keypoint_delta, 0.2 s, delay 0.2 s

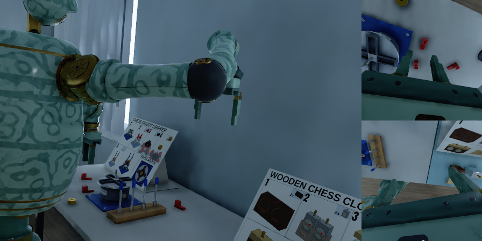R 114 126 1056, 0 100 0, 84 0 -55, 110. L -337 387 1428, 0 100 0, -66 0 75, 40. Base. Camera 528, 1 13 99, 100 -10 0

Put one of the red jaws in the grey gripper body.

R500500500 L492576510503501502497501497 B500500500
